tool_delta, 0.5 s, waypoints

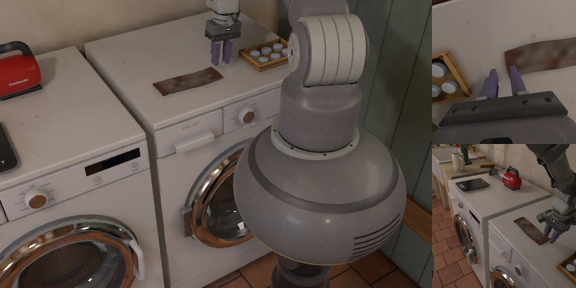R 10 718 1300, -7 100 -5, -86 -9 -49, 28. Camera 1612, 0 63 78, 100 1 0

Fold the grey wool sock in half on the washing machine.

R503514532
